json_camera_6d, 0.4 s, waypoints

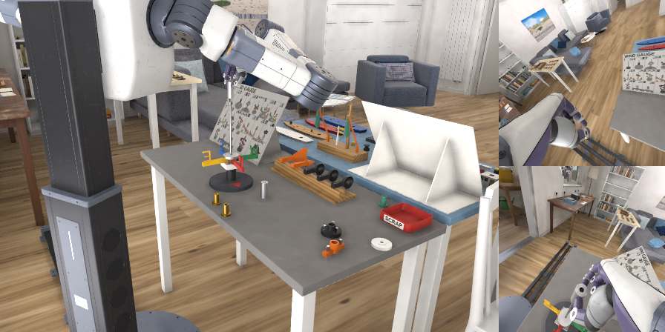R -64 -263 1382, -30 94 15, -54 -30 79, 10, tips 19 27 108, 18 60 109, 6 45 63, -11 42 56, -22 42 51. L -520 -496 1528, 14 93 34, -14 36 -92, 0, tips 15 -38 125, 16 -56 126, 6 -44 74, -10 -40 66, -22 -39 59. Base. Camera 598, 0 -93 -36
{"right": {"position": [-0.064, -0.263, 1.382], "rotation": [-0.788, -0.157, -0.595, -0.535, -0.302, 0.789], "gripper": 0.010, "thumb": [0.019, 0.027, 0.108], "index": [0.018, 0.060, 0.109], "middle": [0.006, 0.045, 0.063], "ring": [-0.011, 0.042, 0.056], "little": [-0.022, 0.042, 0.051]}, "left": {"position": [-0.520, -0.496, 1.528], "rotation": [0.981, -0.081, -0.175, -0.135, 0.356, -0.925], "gripper": 0.000, "thumb": [0.015, -0.038, 0.125], "index": [0.016, -0.056, 0.126], "middle": [0.006, -0.044, 0.074], "ring": [-0.010, -0.040, 0.066], "little": [-0.022, -0.039, 0.059]}, "base": [0.000, 0.000, 0.000]}

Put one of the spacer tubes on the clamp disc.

{"right": {"position": [-0.063, -0.254, 1.385], "rotation": [-0.787, -0.163, -0.595, -0.533, -0.307, 0.788], "gripper": 0.000, "thumb": [0.016, 0.032, 0.104], "index": [0.020, 0.049, 0.104], "middle": [0.006, 0.045, 0.062], "ring": [-0.010, 0.042, 0.057], "little": [-0.021, 0.041, 0.052]}, "left": {"position": [-0.519, -0.496, 1.528], "rotation": [0.981, -0.081, -0.175, -0.135, 0.355, -0.925], "gripper": 0.000, "thumb": [0.014, -0.039, 0.124], "index": [0.016, -0.056, 0.126], "middle": [0.006, -0.044, 0.074], "ring": [-0.010, -0.041, 0.066], "little": [-0.021, -0.039, 0.059]}, "base": [0.000, 0.001, 0.000]}
